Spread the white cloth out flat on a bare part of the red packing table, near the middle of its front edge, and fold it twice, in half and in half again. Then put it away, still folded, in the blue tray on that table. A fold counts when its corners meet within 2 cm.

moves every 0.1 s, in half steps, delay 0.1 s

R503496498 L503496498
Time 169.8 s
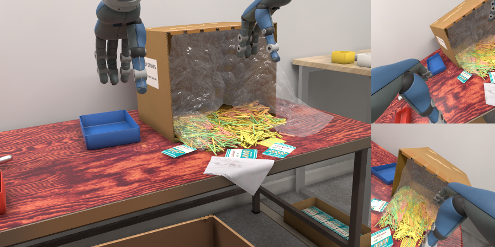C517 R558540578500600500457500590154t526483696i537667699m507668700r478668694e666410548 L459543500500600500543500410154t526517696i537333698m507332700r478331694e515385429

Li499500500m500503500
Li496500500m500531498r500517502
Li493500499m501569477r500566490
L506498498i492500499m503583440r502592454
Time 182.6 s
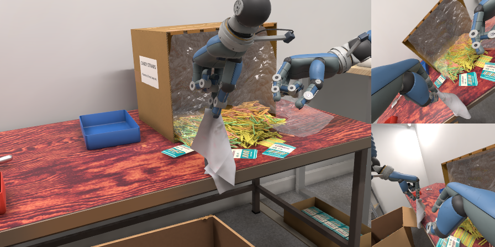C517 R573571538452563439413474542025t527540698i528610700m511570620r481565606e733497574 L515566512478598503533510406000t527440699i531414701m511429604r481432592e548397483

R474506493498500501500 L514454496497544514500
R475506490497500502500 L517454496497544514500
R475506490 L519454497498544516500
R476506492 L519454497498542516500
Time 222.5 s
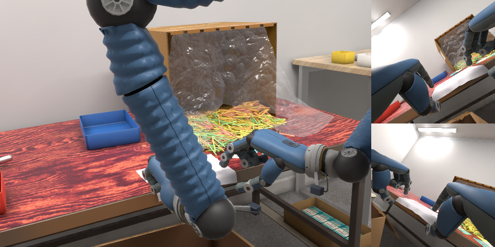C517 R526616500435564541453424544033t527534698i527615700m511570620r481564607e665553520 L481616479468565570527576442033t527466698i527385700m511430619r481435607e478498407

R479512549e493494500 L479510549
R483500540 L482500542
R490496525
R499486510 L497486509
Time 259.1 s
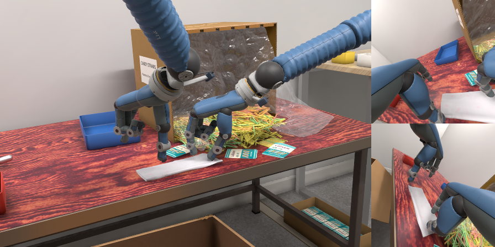C517 R506609534476597506406476524015t526546698i528604700m511570619r481564606e654513548 L462592511486598511579517441085t526501698i529349700m508430620r481435606e475453409

Li499500500m501500500
Rt500500501 Lm501500500
hold
Li499500500
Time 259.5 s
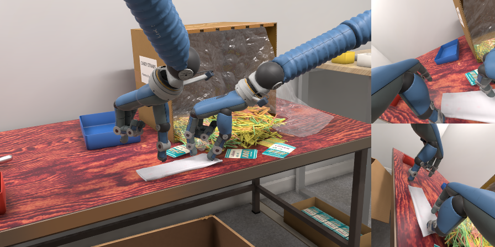C517 R506609534477597506406476525015t526547698i528604700m511570619r481564606e654513548 L462592511486598510579517441085t526501698i528349700m510430620r481435606e475453409

Rt500499500 Lm501500500
hold
R503500501
R504498500
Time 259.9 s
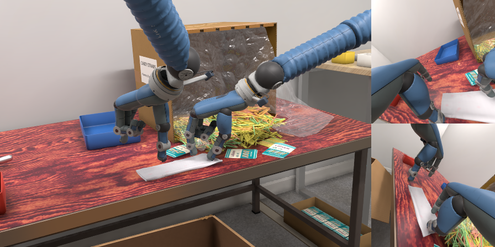C517 R506609534477597506406476525015t526547698i528604700m511570619r481564606e654513548 L462592511486598510579518441085t526501698i527349700m511430620r481435606e475453409

R507498496
R510498493
R513498491
R515498490t501498501
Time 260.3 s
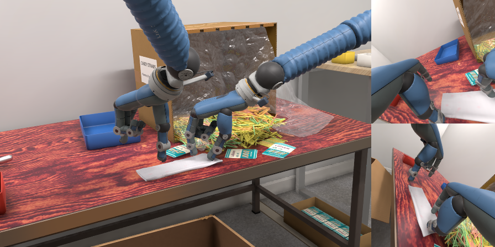C517 R507609534476597506406476525014t526547698i528604700m511570619r481564606e654513549 L462592511486598510579518441085t526501698i527349700m511430620r481435606e475453409

R515498490
R513498491t501497500
Rt500497500
hold
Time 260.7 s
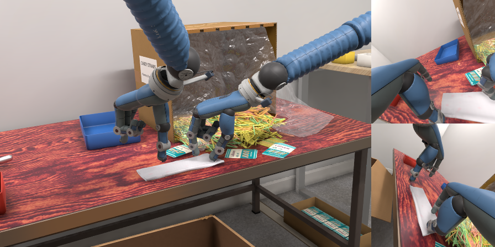C517 R508609532476597506406475525015t527547698i528604700m511570619r481564606e656514549 L462592511486598510579518441085t526501698i527349700m511430620r481435606e475453409

hold
hold
hold
hold
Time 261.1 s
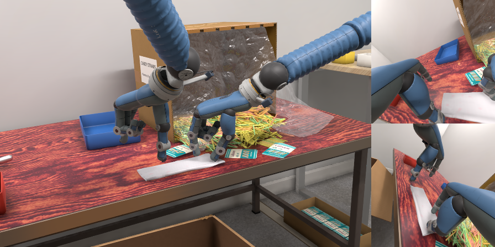C517 R508609532476597506406475525015t527546698i528604700m511570619r481564606e656514550 L462592511486598510579518441085t526501698i527349700m511430620r481435606e475453409

hold
hold
hold
hold
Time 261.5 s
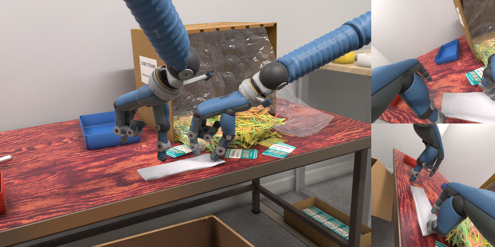C517 R508609532476597506406476525015t527546698i528604700m511570619r481564606e656514550 L462592511486598510579518441085t526501698i527349700m511430620r481435606e475453409

hold
Rt499497501
hold
hold
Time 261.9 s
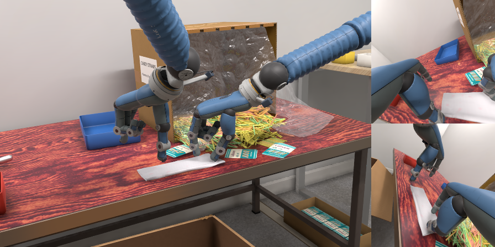C517 R508609532476597506406476525015t527546698i528604700m511570619r481564606e656514550 L462592511486598510579518441085t526501698i527349700m511430620r481435606e475453409

hold
hold
hold
hold
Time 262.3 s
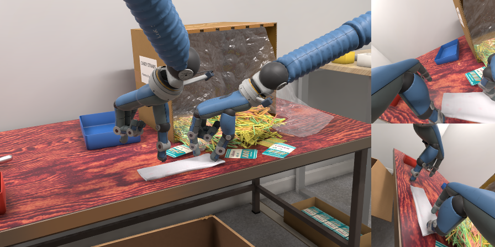C517 R508609532476597506406476525015t526546698i528604700m511570619r481564606e656514550 L462592511486598510579518441085t526501698i527349700m511430620r481435606e475453409

hold
hold
hold
hold
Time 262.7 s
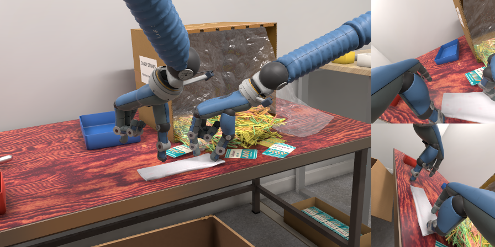C517 R508609532476597506406476525015t526546698i528604700m511570619r481564606e656514550 L462592511486598510579518441085t526501698i527349700m511430620r481435606e475453409

hold
Rt500496500
hold
hold
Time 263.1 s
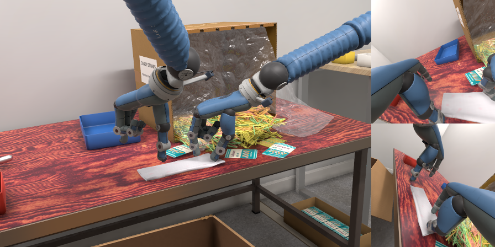C517 R508609532476597506406476525015t526546698i528604700m511570619r481564606e656514550 L462592511486598510579518441085t526501698i527349700m511430620r481435606e475453409

hold
Rt500498501
hold
hold
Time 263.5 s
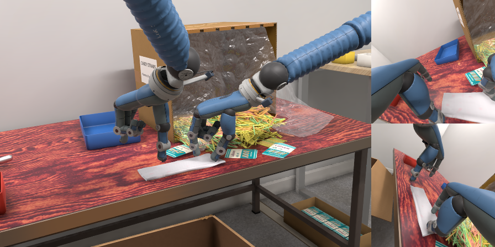C517 R508609532476597506406476525016t526546698i528604700m511570619r481564606e656514550 L462592511486598510579518441085t526501698i527349700m511430620r481435606e475453409

hold
hold
hold
hold
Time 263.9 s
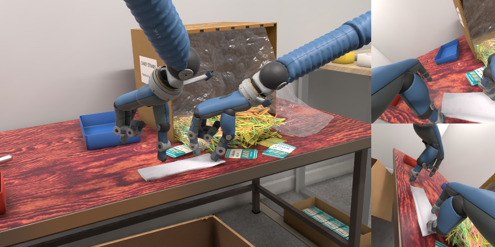C517 R509609532476597506406476525015t526546698i528604700m511570619r481564606e656514550 L462592511486598510579518441085t526501698i527349700m511430620r481435606e475453409

hold
Rt500498500
hold
hold
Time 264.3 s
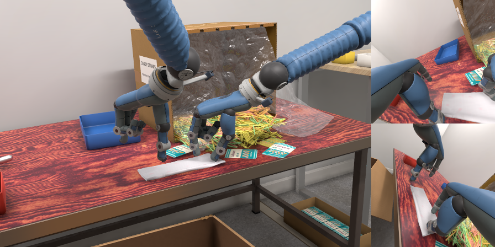C517 R509609532476597506406476525015t526546698i528604700m511570619r481564606e656514550 L462592511486598510579518441085t526501698i527349700m511430620r481435606e475453409

hold
hold
hold
hold
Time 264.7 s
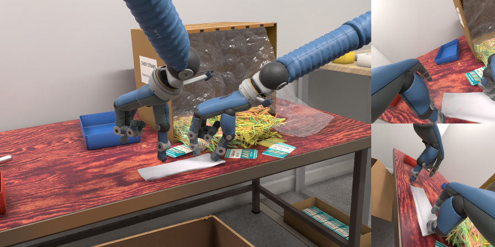C517 R509609532476597506406476525015t526546698i528604700m511570619r481564606e656514550 L462592511486598510579518441085t526501698i527349700m511430620r481435606e475453409

hold
Rt500499501
hold
hold
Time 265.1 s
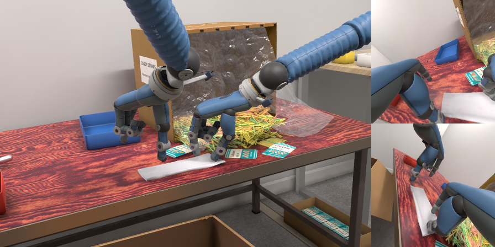C517 R509609532476597506406476525015t526546698i528604700m511570619r481564606e656514550 L462592511486598510579518441085t526501698i527349700m511430620r481435606e475453409

hold
hold
hold
hold
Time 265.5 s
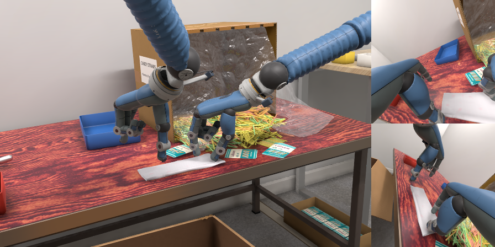C517 R509609532477597506406476525015t526546698i528604700m511570619r481564606e656513550 L462592511486598510579518441085t526501698i527349700m511430620r481435606e475453409

R503478498e493496497 L507496500499494498500
R506458498e497484507 L511496502498486497500
R517434501499498503500t500499500e511470524 L519494507497478495500
R533422503498496504500t500500499e528460539 L525494510496472493500
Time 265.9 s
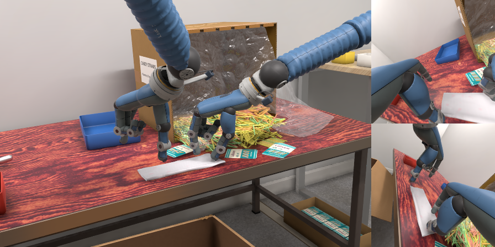C517 R509605532476597506406475525016t526545699i528604700m511570619r481564606e657512552 L462592511487599509581516444085t526501698i527349700m511430620r481435606e475452412

R563426505494494506500t500501499e556466554 L529496512495466492500
R587436506493490507500e585474562 L533498514495462492500
R610448508492486510500e612484566 L536502515495458492500
R622458509490484511500e627486563 L541504516497458492500
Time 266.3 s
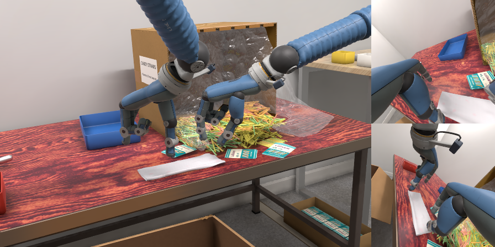C517 R518594533472596504407472522015t526546698i528604700m511570619r481564606e672508562 L467593513490599505592511461085t526501698i527349700m511430620r481435606e477451425

R630462509489482512500e635486558 L542508518498458494500
R631464508488482510500e637482550 L545512518498458494500
R631466508488482510500 L546514520498458494500
R631470508489484509500 L547514522498458494500
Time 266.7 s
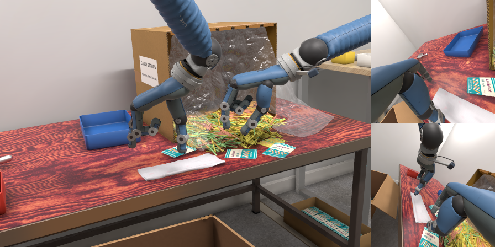C517 R538587534464593497408465515015t526546698i528604700m511570619r481564606e696508570 L474594515494600502599507485085t526501698i527349700m511430620r481435606e480453438

R632476510492484510500 L546514520500458496500
R634480509492484510500e632472520 L548514519500458496500
R632486510494484509500e630470514 L546514520500458496500
R630490509494484509500e623468506 L546514520500458496500
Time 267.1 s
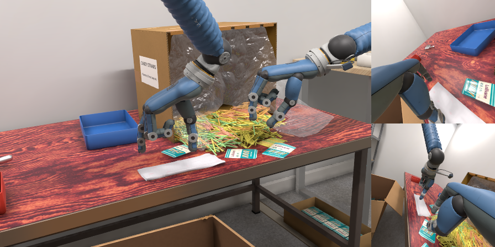C517 R559583536458590490409459509015t526546698i528604700m511570619r481564606e721506572 L481597519496600501599504510085t526501698i527349700m511430620r481435606e485456451

R621492507495484508500e611464502 L544512520500462496500
R611494507494486506500e597462499 L539510516500466496500
R593494504494488506500e575462499 L531508511500472496500
R574494504495490503500e557466499 L524506508500480496500
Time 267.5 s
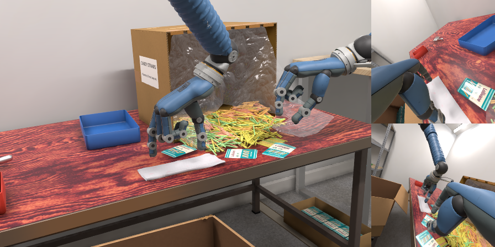C517 R580581537453587485412453502015t526546698i528604700m511570619r481564606e740503571 L489600522499600500594501534085t526501698i527349700m511430620r481435606e488460460

R547496503e530472502 L517502504501488497500
Re506478506
L506498501
hold
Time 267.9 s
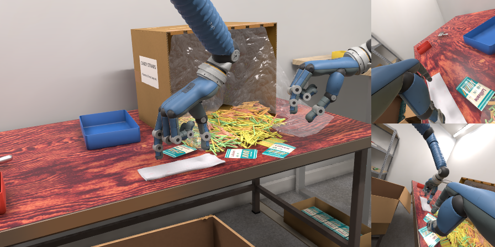C517 R586581537453587483412452500015t526546698i528604700m511570619r481564606e745501570 L491601523500600500592500539085t526501698i527349700m511430620r481435606e489462461

hold
hold
R503498498
hold
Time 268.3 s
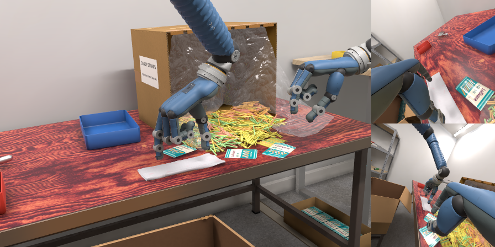C517 R586581537454587482412453500015t526546698i528604700m511570619r481564606e745500571 L491601523500600500592500539085t526501698i527349700m511430620r481435606e489462461

hold
hold
hold
hold
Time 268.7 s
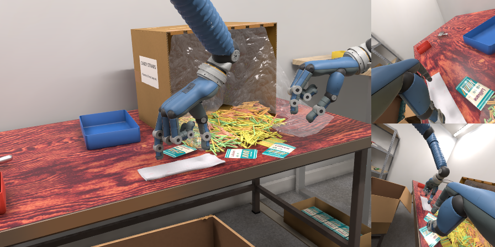C517 R586581537454587482412453500015t526546698i528604700m511570619r481564606e745500571 L491601523500600500592500539085t526501698i527349700m511430620r481435606e489462461

hold
hold
hold
hold
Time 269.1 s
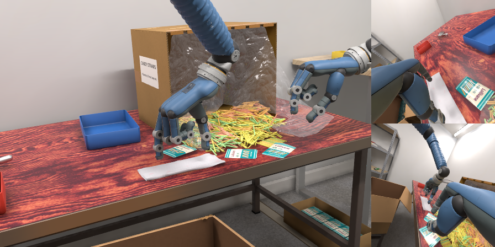C517 R586581537454587482412453500015t526546698i528604700m511570619r481564606e745500571 L491601523500600500592500539085t526501698i527349700m511430620r481435606e489462461

hold
L499498517498500504500
L498502537497500509500
L497506562494500513500
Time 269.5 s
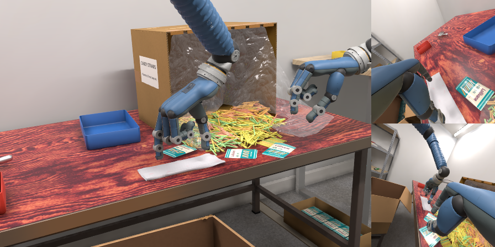C517 R586581537454587482412453500015t526546698i528604700m511570619r481564606e745500571 L490601524499600499592501539085t526501698i527349700m511430620r481435606e491462464

L498510575494500516500
L500508574494500516500
L501508564495500515500
L501512542498500511500
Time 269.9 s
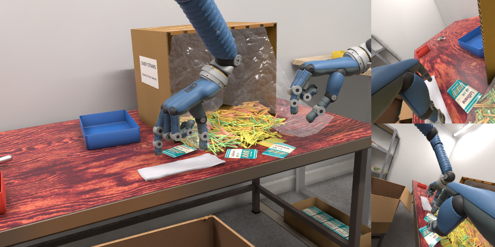C517 R586581537454587482412453500015t526546698i528604700m511570619r481564606e745500571 L489603535492600495591510539085t526501698i527349700m511430620r481435606e500467477

L501518523
L501524509500502504500
L503526501
hold
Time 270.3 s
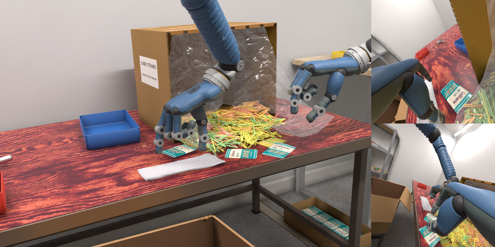C517 R586581537454587482412453500015t526546698i528604700m511570619r481564606e745500571 L489607540488599493591514539085t526501698i527349700m511430620r481435606e504471481

L503508498
L506500494
L510498489
L513498487
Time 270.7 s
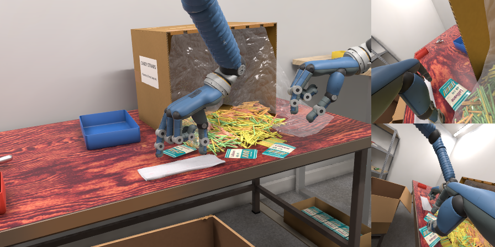C517 R586581537454587482412453500015t526546698i528604700m511570619r481564606e745500571 L489609540487599494591514539085t526501698i527349700m511430620r481435606e504471482

L515498486
L516496485
L515496486
L511496488t500500499
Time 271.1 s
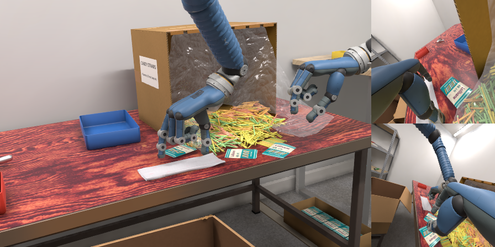C517 R586581537454587482412453500015t526546698i528604700m511570619r481564606e745500571 L491609537487599494591514539085t526501698i527349700m511430620r481435606e504471481

L506494494
L502482499
L500470500t500501500
L496468483502500496500
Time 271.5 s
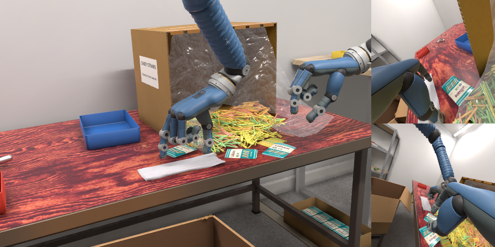C517 R586581537454587482412453500015t526546698i528604700m511570619r481564606e745500571 L492608537487599494591514538085t527501697i527349700m511430620r481435606e503469481

L492474462505500490500
L490486440506500484500e447482432
L488494429508500483500e441486419
L491498434506498484500
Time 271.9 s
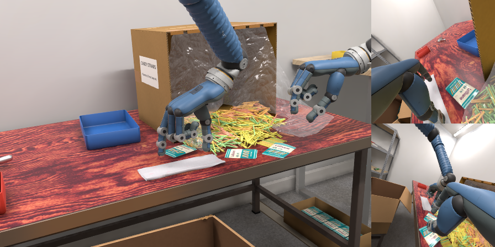C517 R586581537454587482412453500015t526546698i528604700m511570619r481564606e745500571 L491604529494600498592507538086t526501698i527349700m511430620r481435606e495465471

L493500445506498487500
L497498466
hold
L501496494499500498500
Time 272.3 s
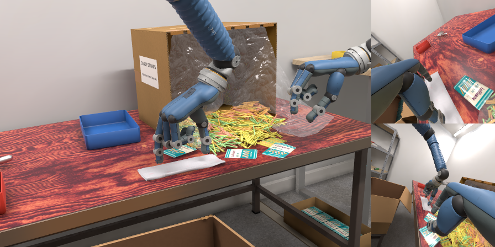C517 R586581537454587482412453500015t526546698i528604700m511570619r481564606e745500571 L490605523500600501592500539086t526501698i527349700m511430620r481435606e490463463

hold
hold
hold
L503496498
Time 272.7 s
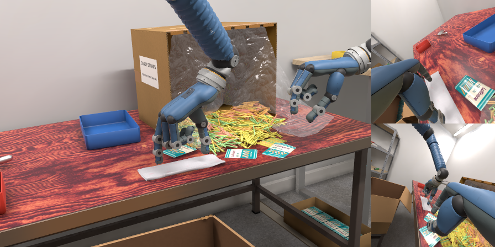C517 R586581537454587482412453500015t526546698i528604700m511570619r481564606e745500571 L490605523500600500592500539086t526501698i527349700m511430620r481435606e490464462

hold
hold
hold
hold
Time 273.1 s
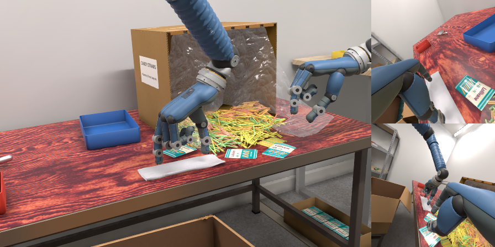C517 R586581537454587482412453500015t526546698i528604700m511570619r481564606e745500571 L490605523500600500592500539086t526501698i527349700m511430620r481435606e490464462

hold
hold
hold
hold
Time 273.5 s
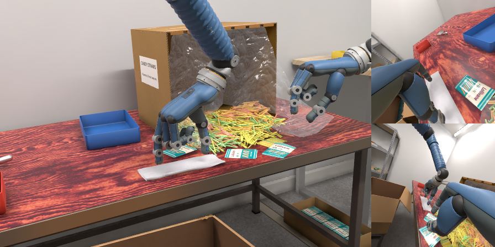C517 R586581537454587482412453500015t526546698i528604700m511570619r481564606e745500571 L490605523500600500592500539086t526501698i527349700m511430620r481435606e490464462

hold
hold
hold
hold
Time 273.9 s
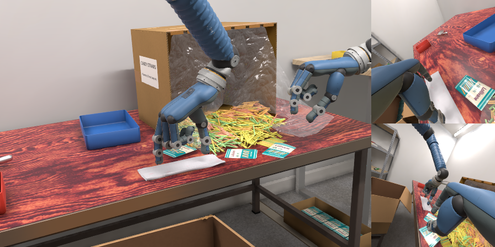C517 R586581537454587482412453500015t526546698i528604700m511570619r481564606e745500571 L490605523500600500592500539086t526501698i527349700m511430620r481435606e490464462

hold
hold
hold
hold
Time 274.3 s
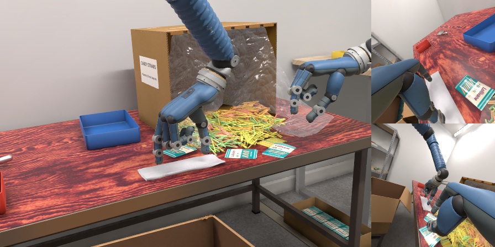C517 R586581537454587482412453500015t526546698i528604700m511570619r481564606e745500571 L490605523500600500592500539086t526501698i527349700m511430620r481435606e490464462

hold
hold
hold
hold
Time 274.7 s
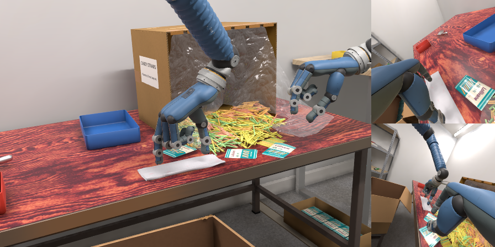C517 R586581537454587482412453500015t526546698i528604700m511570619r481564606e745500571 L490605523500600500592500539086t526501698i527349700m511430620r481435606e490464462

hold
hold
hold
hold
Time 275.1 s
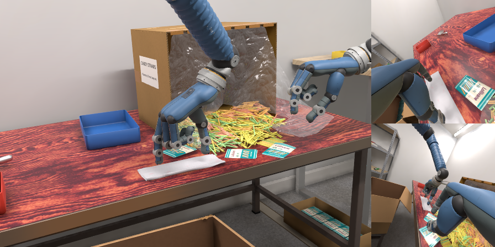C517 R586581537454587482412453500015t526546698i528604700m511570619r481564606e745500571 L490605523500600500592500539086t526501698i527349700m511430620r481435606e490464462

hold
hold
hold
hold
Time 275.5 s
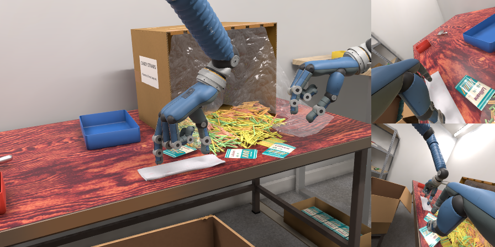C517 R586581537454587482412453500015t526546698i528604700m511570619r481564606e745500571 L490605523500600500592500539086t526501698i527349700m511430620r481435606e490464462

hold
hold
hold
hold
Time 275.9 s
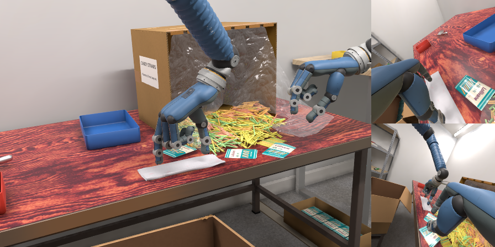C517 R586581537454587482412453500015t526546698i528604700m511570619r481564606e745500571 L490605523500600500592500539086t526501698i527349700m511430620r481435606e490464462

hold
hold
hold
hold
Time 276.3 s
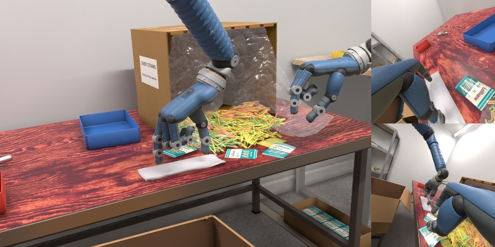C517 R586581537454587482412453500015t526546698i528604700m511570619r481564606e745500571 L490605523500600500592500539086t526501698i527349700m511430620r481435606e490464462

hold
hold
hold
hold
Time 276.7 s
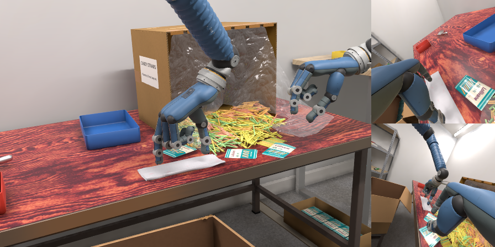C517 R586581537454587482412453500015t526546698i528604700m511570619r481564606e745500571 L490605523500600500592500539086t526501698i527349700m511430620r481435606e490464462

hold
hold
hold
hold
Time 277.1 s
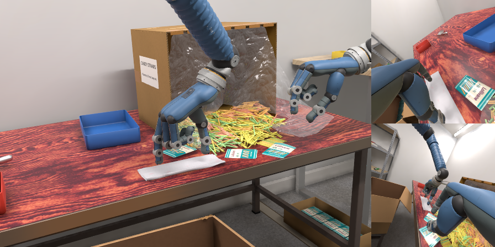C517 R586581537454587482412453500015t526546698i528604700m511570619r481564606e745500571 L490605523500600500592500539086t526501698i527349700m511430620r481435606e490464462

hold
Rm499500500
hold
hold
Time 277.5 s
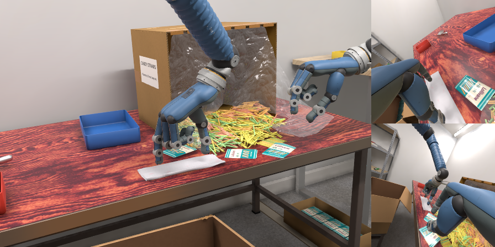C517 R586581537454587482412453500015t526546698i529603700m510570619r481564606e745500571 L490605523500600500592500539086t526501698i527349700m511430620r481435606e490464462

L502510499
Ri501500500 L501524502499500503500
L501534502
L501532502
